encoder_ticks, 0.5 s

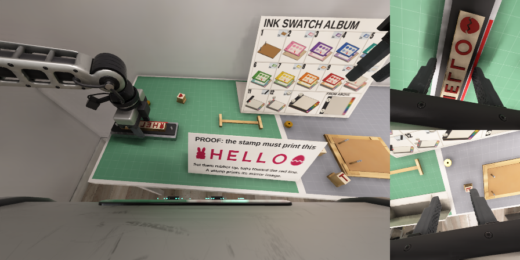R joints 100 78 -74 111 -78 113 -143, 355 -372 241, 0 0 -100, -3 -100 0, 47. L joints 98 49 -114 123 -96 72 -20, 353 181 36, 1 0 -100, 100 -7 1, 58. Torso joints 421. Base. Head 0 59. Camera 108 0 418, 52 0 -86, 0 -100 0
3184,2936,1204,3308,1159,3332,420,47,3163,2610,748,3452,954,2868,1818,58,421,0,0,2048,2049,2719

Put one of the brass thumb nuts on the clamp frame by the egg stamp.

3184,2936,1204,3308,1159,3332,420,47,3192,2623,774,3457,1003,2897,1799,58,421,0,0,2048,2049,2718
